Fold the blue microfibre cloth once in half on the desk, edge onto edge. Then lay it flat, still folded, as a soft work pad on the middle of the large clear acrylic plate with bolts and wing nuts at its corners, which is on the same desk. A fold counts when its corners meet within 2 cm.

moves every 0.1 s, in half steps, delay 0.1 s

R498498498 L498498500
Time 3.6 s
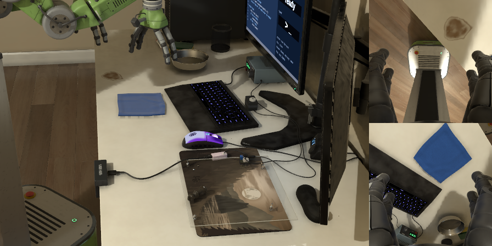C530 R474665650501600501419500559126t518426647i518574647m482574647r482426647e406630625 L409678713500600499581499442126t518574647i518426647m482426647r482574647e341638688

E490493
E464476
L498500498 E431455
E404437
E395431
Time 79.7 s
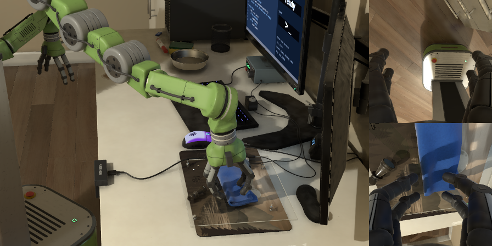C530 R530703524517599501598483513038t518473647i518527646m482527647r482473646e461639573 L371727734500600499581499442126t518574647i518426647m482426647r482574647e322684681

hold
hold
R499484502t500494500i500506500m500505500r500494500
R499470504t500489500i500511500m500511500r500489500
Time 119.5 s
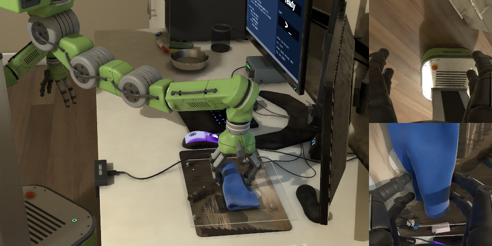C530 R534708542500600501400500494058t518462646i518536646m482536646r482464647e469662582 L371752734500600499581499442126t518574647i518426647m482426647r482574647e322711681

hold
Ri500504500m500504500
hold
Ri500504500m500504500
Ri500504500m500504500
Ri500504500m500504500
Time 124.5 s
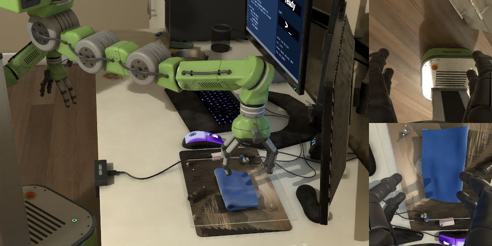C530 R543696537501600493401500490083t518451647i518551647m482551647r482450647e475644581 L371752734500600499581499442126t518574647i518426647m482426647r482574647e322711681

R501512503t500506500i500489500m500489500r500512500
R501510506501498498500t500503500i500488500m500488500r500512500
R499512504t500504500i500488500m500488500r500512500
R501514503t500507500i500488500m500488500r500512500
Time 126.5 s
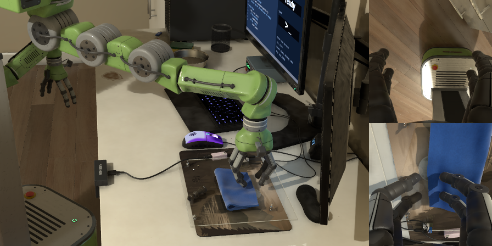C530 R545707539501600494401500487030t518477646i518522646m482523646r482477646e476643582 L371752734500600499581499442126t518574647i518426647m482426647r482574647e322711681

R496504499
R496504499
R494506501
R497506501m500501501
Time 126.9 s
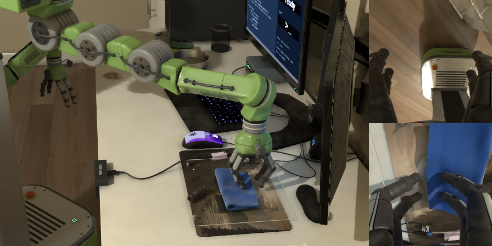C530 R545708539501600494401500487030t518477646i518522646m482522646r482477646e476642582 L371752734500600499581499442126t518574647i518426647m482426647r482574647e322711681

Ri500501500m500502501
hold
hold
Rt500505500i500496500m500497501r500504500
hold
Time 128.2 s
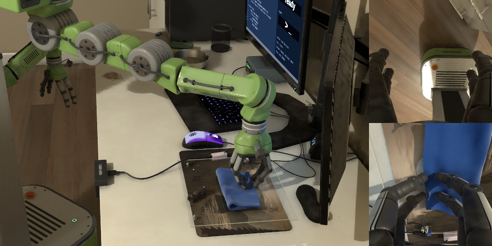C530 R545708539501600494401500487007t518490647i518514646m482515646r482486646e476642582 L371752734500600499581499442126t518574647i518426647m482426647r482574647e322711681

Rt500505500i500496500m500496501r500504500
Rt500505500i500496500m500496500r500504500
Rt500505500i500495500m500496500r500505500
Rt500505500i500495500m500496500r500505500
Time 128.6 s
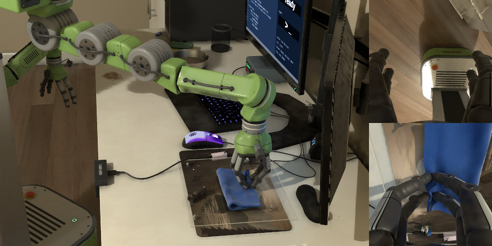C530 R545708539501600494401500487000t518496647i518510647m482511646r482490647e476642582 L371752734500600499581499442126t518574647i518426647m482426647r482574647e322711681

Ri500494500m500501501r500505500
R497502501i500493499r500506499e499514502
R497498501i500492499r500507499
R496494499r500508499
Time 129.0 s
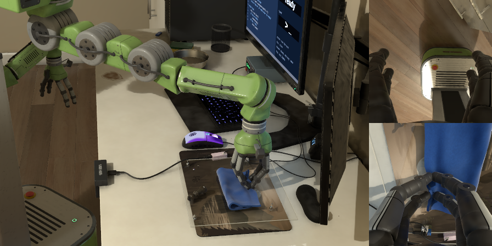C530 R545707539501600494401500487000t518497648i518508648m482512647r482493648e476643582 L371752734500600499581499442126t518574647i518426647m482426647r482574647e322711681

R496488499t500506497i500492496m500493498r500507497
R493484500t500510495i500487493m500487495r500512494
R493480500t500511494i500484492m500484494r500513492
R490480500
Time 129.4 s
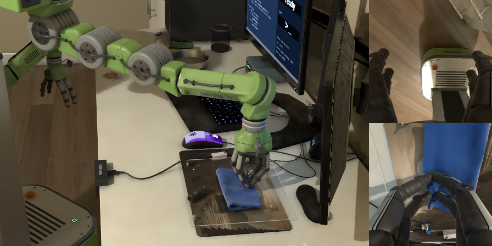C530 R544705538501600494401500487000t518498647i518506648m482512647r482495648e476646582 L371752734500600499581499442126t518574647i518426647m482426647r482574647e322711681

R488478499502500501500t500510495i500485493r500514493
R484482499
R482480498503500499500
R478486500m500487495
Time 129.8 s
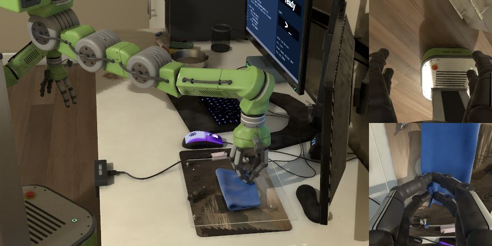C530 R542701538501600495401500487000t518499647i518506648m482511647r482494648e475648581 L371752734500600499581499442126t518574647i518426647m482426647r482574647e322711681

R478486497502500501500
R478488497503500502500
R478488497
R479492498
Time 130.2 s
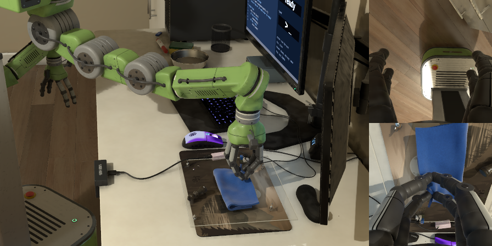C530 R539699538501600497401500487000t518499647i518506648m482511647r482494648e473652580 L371752734500600499581499442126t518574647i518426647m482426647r482574647e322711681

R484492499
R486492500502500501500
R484492502
R487496501
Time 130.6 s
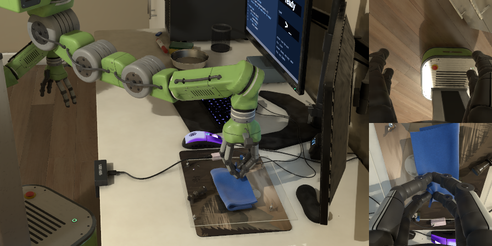C530 R536698537501600497401500487000t518499647i518506648m482511647r482494648e471653580 L371752734500600499581499442126t518574647i518426647m482426647r482574647e322711681

R493498500
hold
hold
hold
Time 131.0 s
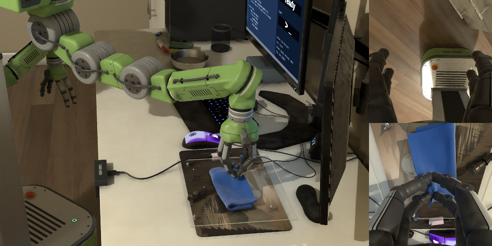C530 R535698537500600497401500487000t518499647i518506648m482511647r482494648e471654580 L371752734500600499581499442126t518574647i518426647m482426647r482574647e322711681

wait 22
R493496500
R489496498
R485496497
R485496497
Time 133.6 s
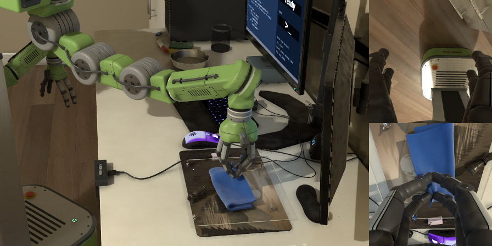C530 R534697537500600497401500487000t518499647i518506648m482511647r482494648e470655580 L371752734500600499581499442126t518574647i518426647m482426647r482574647e322711681

R487496498
R488496499
R488496499
R487498498
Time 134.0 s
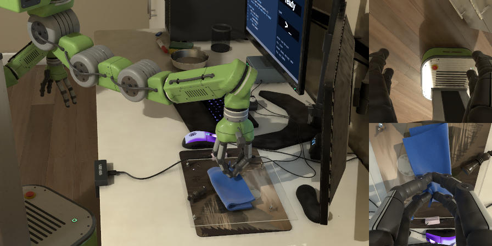C530 R531697537500600497401500487000t518499647i518506648m482511647r482494648e469656580 L371752734500600499581499442126t518574647i518426647m482426647r482574647e322711681

R488496497
R487498498
hold
hold
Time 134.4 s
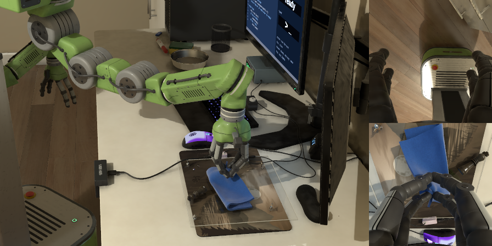C530 R529697536500600497401500487000t518499647i518506648m482511647r482494648e468657580 L371752734500600499581499442126t518574647i518426647m482426647r482574647e322711681

R497498501
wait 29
R501498503501498498500
R504500505501496498500
R507502504500496500500
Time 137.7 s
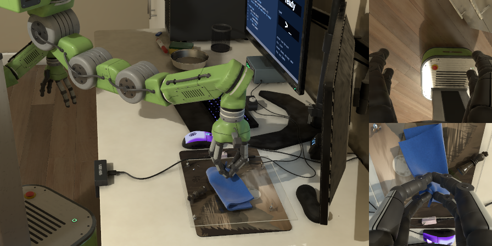C530 R530697536501600498401500486000t518499647i518506648m482511647r482494648e468657580 L371752734500600499581499442126t518574647i518426647m482426647r482574647e322711681

R508502506500496500500
R508504506498496499500
R507504507498496499500
R507508507498496499500
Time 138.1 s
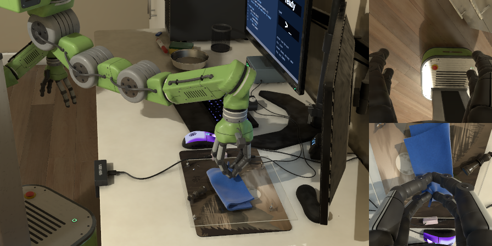C530 R532698537501600497401500483000t518499647i518506648m482511647r482494648e469657581 L371752734500600499581499442126t518574647i518426647m482426647r482574647e322711681

R507508507500494500500
R506510506
R504510505500496500500
R502512504498496499500
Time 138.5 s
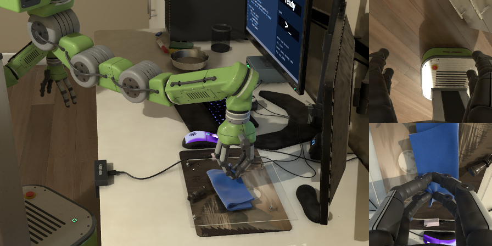C530 R534700539500600497402500480000t518499647i518506648m482511647r482494648e470658581 L371752734500600499581499442126t518574647i518426647m482426647r482574647e322711681

R502510504498496499500
R499510504
R499510504500498500500
R498512503498496499500
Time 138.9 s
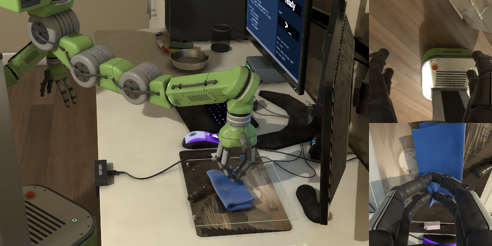C530 R534703539501600497402500478000t518499647i518506648m482511647r482494648e470660582 L371752734500600499581499442126t518574647i518426647m482426647r482574647e322711681

R499510502
R497506501
hold
hold
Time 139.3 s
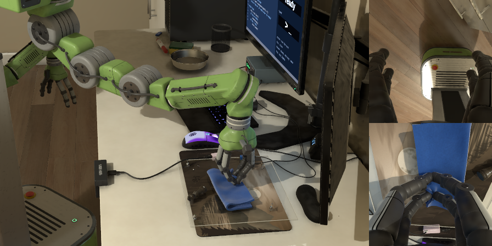C530 R535705540501600496403500476000t518499647i518506648m482511647r482494648e470661583 L371752734500600499581499442126t518574647i518426647m482426647r482574647e322711681

hold
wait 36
R494498501
R493498500
R493500500
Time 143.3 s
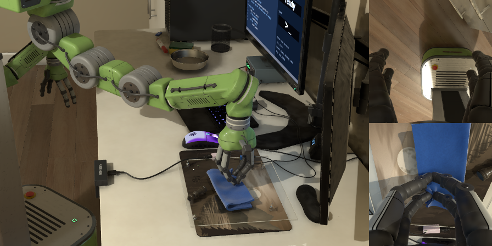C530 R534705540501600496403500476000t518499647i518506648m482511647r482494648e469662583 L371752734500600499581499442126t518574647i518426647m482426647r482574647e322711681

R493500500
hold
R496498499
hold
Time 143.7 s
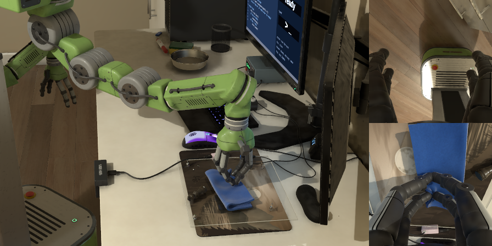C530 R533705540501600496403500476000t518499647i518506648m482511647r482494648e469663583 L371752734500600499581499442126t518574647i518426647m482426647r482574647e322711681

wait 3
R497496501t500507497i500488494m500490496r500511494
R498496499t500487502i500507500m500507501r500492500
R500494500t500465502i500533501m500532501r500465501
R499492502t500454500i500541500m500543500r500459500
R496488502i500540499r500461499
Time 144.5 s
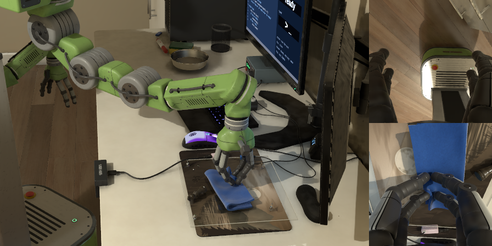C530 R534705540501600496403500476031t518476650i518523649m482527648r482476649e469662583 L371752734500600499581499442126t518574647i518426647m482426647r482574647e322711681

R496486502t500479497i500523497r500478497
R497482501
R498478499r500496499
R498472499i500502500
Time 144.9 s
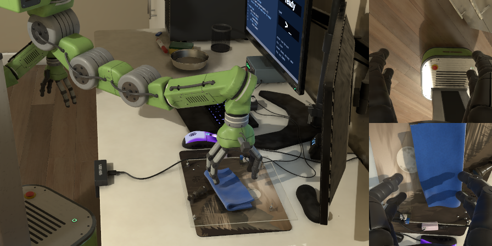C530 R534702540501600496403500476090t518447647i518553647m482553647r482447647e469660582 L371752734500600499581499442126t518574647i518426647m482426647r482574647e322711681

R498468496
R501466488
R503464481
R508466474498502499500
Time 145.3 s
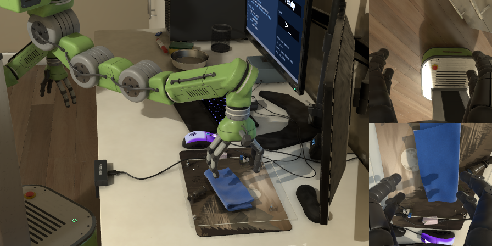C530 R534696538501600496403500476092t518446647i518554647m482554647r482446647e470654581 L371752734500600499581499442126t518574647i518426647m482426647r482574647e322711681

R509470470496502499500
R510474468
R510476468497502498500
R507480471497502498500
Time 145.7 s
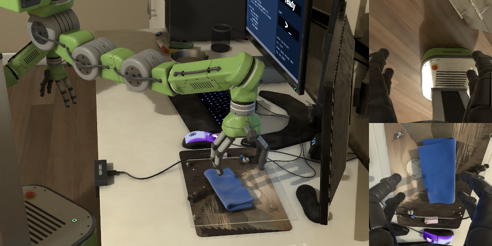C530 R536690532501600494403500477092t518446647i518554647m482554647r482446647e472643577 L371752734500600499581499442126t518574647i518426647m482426647r482574647e322711681

R506488477
hold
R499496497
hold
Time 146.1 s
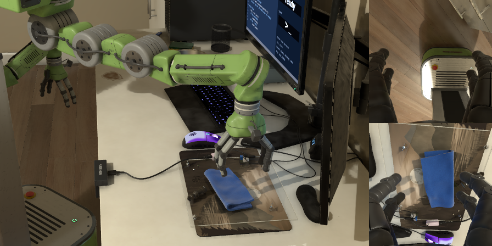C530 R538689528501600493402500478092t518446647i518554647m482554647r482446647e473636576 L371752734500600499581499442126t518574647i518426647m482426647r482574647e322711681

hold
R497504498
R494508494498502499500
R494512491498504499500
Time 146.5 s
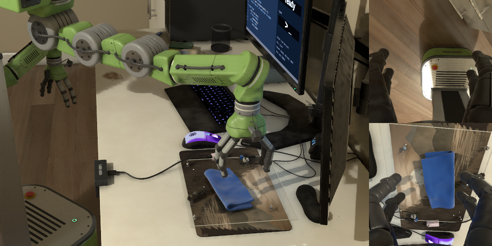C530 R538689527502600493402500478092t518446647i518554647m482554647r482446647e473637576 L371752734500600499581499442126t518574647i518426647m482426647r482574647e322711681

R495514489498504499500
R495514489497504498500
R492516490496504499500
R492520490
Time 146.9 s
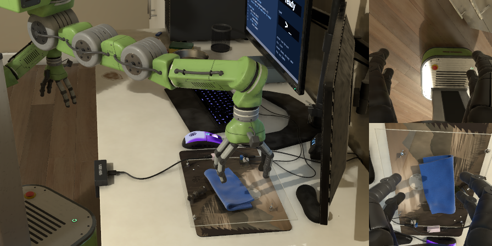C530 R537693525502600491402500481092t518446647i518554647m482554647r482446647e472640575 L371752734500600499581499442126t518574647i518426647m482426647r482574647e322711681

R493516488498504499500
R491516489497504498500
R491518489496504499500
R491520492496504499500
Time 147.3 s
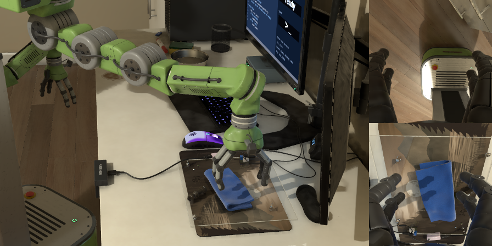C530 R536697522502599489401500484092t518446647i518554647m482554647r482446647e472643575 L371752734500600499581499442126t518574647i518426647m482426647r482574647e322711681

R493518496497504498500
R493520496498504499500
R494518494
R495518497
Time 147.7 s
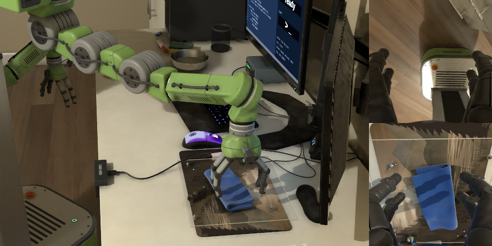C530 R536701521502599487401500486092t518446647i518554647m482554647r482446647e471646575 L371752734500600499581499442126t518574647i518426647m482426647r482574647e322711681

R494520498
R496520499
R497518498
R496516499
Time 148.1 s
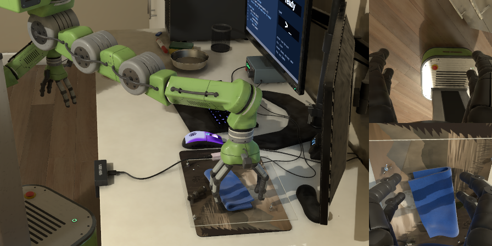C530 R535706520502599487401500486092t518446647i518554647m482554647r482446647e471648574 L371752734500600499581499442126t518574647i518426647m482426647r482574647e322711681

R496510499
R497506501
hold
hold
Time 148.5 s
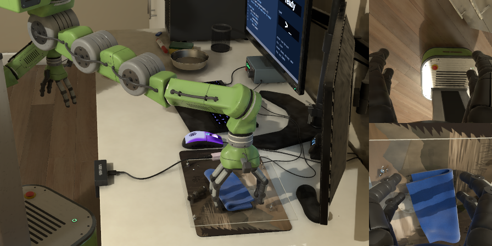C530 R535707520502599487401500486092t518446647i518554647m482554647r482446647e471648574 L371752734500600499581499442126t518574647i518426647m482426647r482574647e322711681

hold
R493500500
R488500499
R486500500
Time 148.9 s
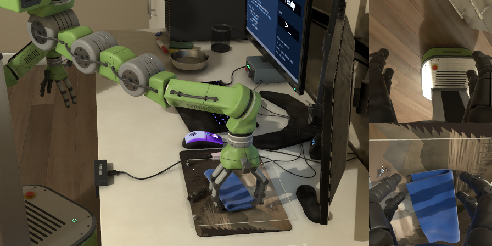C530 R534708520502599487401500486092t518446647i518554647m482554647r482446647e470650574 L371752734500600499581499442126t518574647i518426647m482426647r482574647e322711681

R487500498
R487500498
R488500497m500501500
R491500496
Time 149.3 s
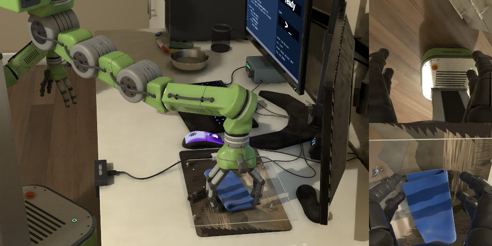C530 R532708519502599487401500486092t518446647i518554647m482553647r482446647e469654574 L371752734500600499581499442126t518574647i518426647m482426647r482574647e322711681

R492498494
R492498494m500502500
R492496494
R492496497
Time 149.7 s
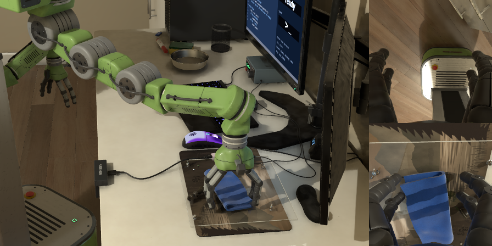C530 R531708518502599487401500486092t518446647i518554647m482554647r482446647e468655574 L371752734500600499581499442126t518574647i518426647m482426647r482574647e322711681

R492496497
Rm500499500
hold
hold
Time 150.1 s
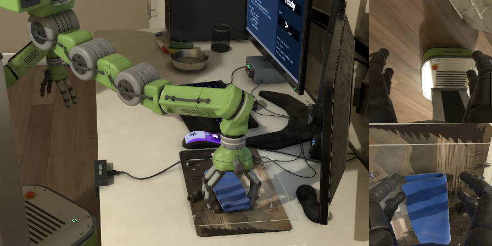C530 R531707518502599487401500486092t518446647i518554647m482554647r482446647e468655573 L371752734500600499581499442126t518574647i518426647m482426647r482574647e322711681

hold
R502496501
R504494501
R506486502
R506478502
R505472503498496499500
